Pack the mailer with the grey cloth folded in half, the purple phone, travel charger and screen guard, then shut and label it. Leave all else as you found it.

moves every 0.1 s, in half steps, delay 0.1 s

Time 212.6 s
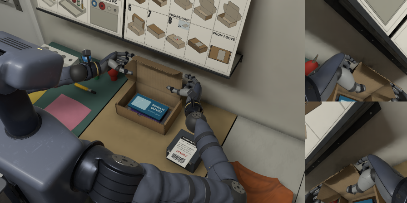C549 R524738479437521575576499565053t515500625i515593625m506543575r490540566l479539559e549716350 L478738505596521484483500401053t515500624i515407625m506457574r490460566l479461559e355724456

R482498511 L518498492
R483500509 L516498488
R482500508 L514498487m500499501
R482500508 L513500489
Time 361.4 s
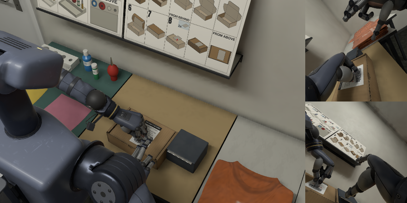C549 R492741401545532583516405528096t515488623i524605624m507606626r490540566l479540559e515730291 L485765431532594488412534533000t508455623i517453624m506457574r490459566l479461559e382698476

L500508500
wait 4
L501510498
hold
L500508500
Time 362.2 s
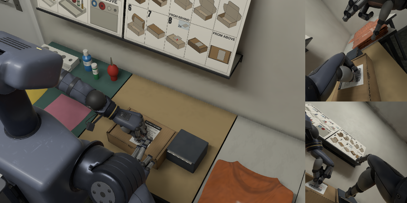C549 R492741400545532583516405528096t515488623i524605624m507606626r490540566l479540559e515730291 L485765431532594488412534533000t507454623i517452625m506457574r490459566l479461559e381699476

hold
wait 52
L500500500500500500500
L500494500
L500484500
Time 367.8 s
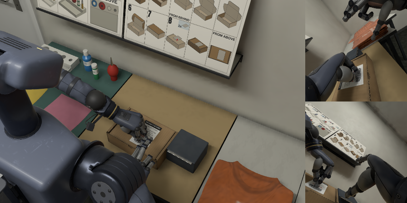C549 R492741401545532583516405528096t515488623i524605624m507606626r490540566l479540559e515730291 L485765431532594488412534533000t507455623i517452625m506457574r490459566l479461559e381699476

L495468501t507504501i499495501
L490456506
L485452510t508512502i498485502
L481452512t507504502i498491502
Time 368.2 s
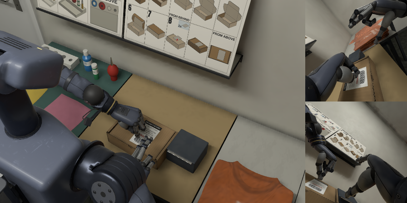C549 R492741401545532583516405528096t515488623i524605624m507606626r490540566l479540559e515730291 L484757431532594488412534533000t508457623i518453624m506457574r490459566l479461559e380694477

L476456514t506510501i498487500
L472458516t502502500i500498499
L469460517t501510500i499490500
L469462517t500504500i499496500
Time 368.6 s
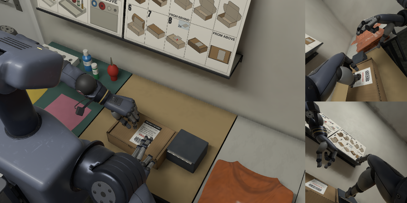C549 R492741401545532583516405528096t515488623i524605624m507606626r490540566l479540559e515730291 L478747435532594488412535533002t515466624i516441625m506457574r490459566l479461559e374683479

L468464519t500510500i500490500
L467466520t500503500i500498500
L465472521t500509500i500490500
L463476520t500503500i500497500
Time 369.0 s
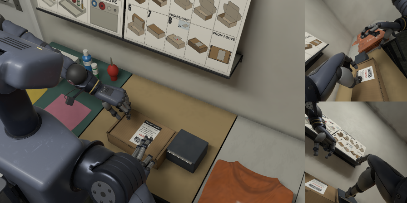C549 R492741401545532583516405528096t515488623i524605624m507606626r490540566l479540559e515730291 L471740439533594488412535533015t515474625i515433625m506457574r490459566l479461559e369668478

L471482518t500510500i500490500
L479488513t500516500i500484500
L489494507t500523500i500477500
Lt500525499i500476499
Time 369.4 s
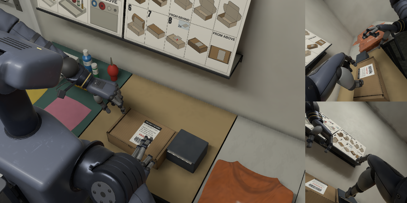C549 R492741401545532583516405528096t515488623i524605624m507606626r490540566l479540559e515730291 L465736443533594488412535533037t515489625i515417626m506457574r490459566l479461559e367653476

Lt500520498i500482498
Lt500511498
hold
hold
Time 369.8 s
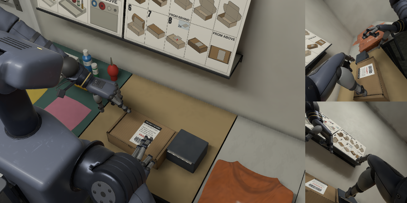C549 R492741401545532583516405528096t515488623i524605624m507606626r490540566l479540559e515730291 L465736443532594488412534533071t515512623i515395624m506457574r490459566l479461559e368652475

hold
hold
hold
hold
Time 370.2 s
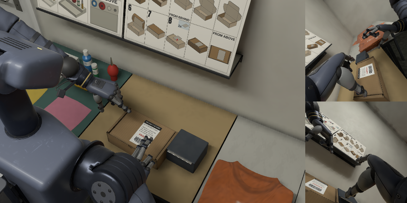C549 R492741401545532583516405528096t515488623i524605624m507606626r490540566l479540559e515730291 L465736443532594488412534533072t515512623i515395624m506457574r490459566l479461559e368652475

hold
hold
hold
hold
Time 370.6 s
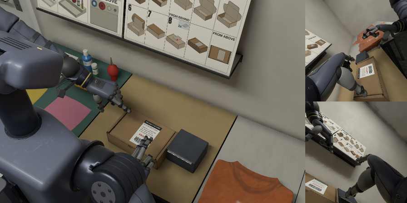C549 R492741401545532583516405528096t515488623i524605624m507606626r490540566l479540559e515730291 L465736443532594488412534533072t515512623i515395624m506457574r490459566l479461559e368652475

done
